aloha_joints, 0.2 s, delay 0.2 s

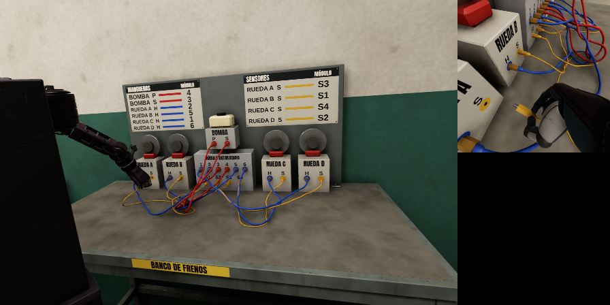R joints 90 1 129 105 -61 -28 44, 366 -481 54, 57 -22 -79, -78 -43 -45, 1, tips 15 28 90, 16 46 92, 5 38 52, -9 36 47, -18 35 42. Torso joints 784. Base. Camera -701 -34 423, 72 -66 -22, -68 -73 -7
[1.577, 0.012, 2.260, 1.833, -1.073, -0.489, 0.760, 0.02, 0.015, 0.028, 0.090, 0.016, 0.046, 0.092, 0.005, 0.038, 0.052, -0.009, 0.036, 0.047, -0.018, 0.035, 0.042, 0.784, 0.000, 0.000, 0.000]

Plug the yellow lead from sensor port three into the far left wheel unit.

[1.577, 0.029, 2.257, 1.785, -1.111, -0.484, 0.764, 0.00, 0.015, 0.034, 0.088, 0.017, 0.041, 0.089, 0.005, 0.038, 0.052, -0.009, 0.036, 0.047, -0.018, 0.034, 0.043, 0.784, 0.000, 0.000, 0.000]
